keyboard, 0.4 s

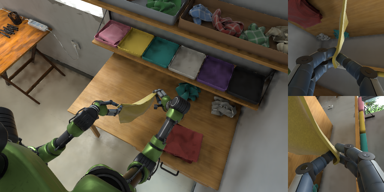R 84 944 570, -47 34 81, -2 -92 38, 0, tips 0 -6 146, 12 6 148, -12 5 147. L -130 930 467, 75 57 33, -45 7 89, 0, tips 0 7 146, 12 -6 147, -12 -5 148. Base. Camera 2017, 1 86 50, 100 -1 0

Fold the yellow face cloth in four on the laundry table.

R> d2 r2 s2 i1 l2 L> d1 f4 s3 i2 j1
